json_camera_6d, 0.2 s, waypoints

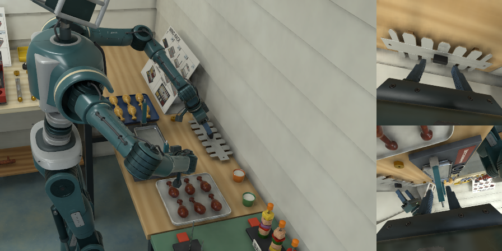R -72 110 1767, -33 -8 94, -94 12 -32, 32. L 75 5 2029, 39 65 65, -35 -55 76, 64. Base. Camera 1209, 9 -82 -56
{"right": {"position": [-0.072, 0.110, 1.767], "rotation": [0.089, 0.990, 0.111, -0.938, 0.121, -0.324], "gripper": 0.032}, "left": {"position": [0.075, 0.005, 2.029], "rotation": [-0.851, 0.525, -0.014, -0.352, -0.551, 0.757], "gripper": 0.064}, "base": [0.000, 0.000, 0.000]}

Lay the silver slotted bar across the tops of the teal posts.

{"right": {"position": [-0.072, 0.110, 1.767], "rotation": [0.089, 0.990, 0.111, -0.938, 0.121, -0.324], "gripper": 0.032}, "left": {"position": [0.082, 0.015, 2.043], "rotation": [-0.852, 0.524, -0.014, -0.352, -0.551, 0.757], "gripper": 0.064}, "base": [0.000, 0.000, 0.000]}
